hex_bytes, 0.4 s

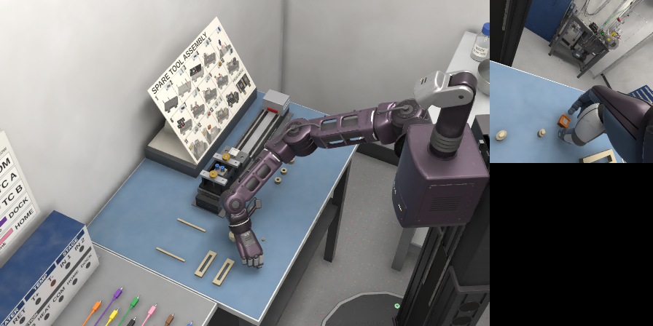R 3 1523 951, 2 100 -3, 47 -3 -88, 16, tips 13 19 104, 13 59 105, 5 37 62, -9 34 56, -18 33 50. Base. Camera 2391, -1 75 66, 100 2 0

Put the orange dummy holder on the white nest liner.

8037F8831800800800CFF8008247FB8017EC800800800800800800800800800800800800800
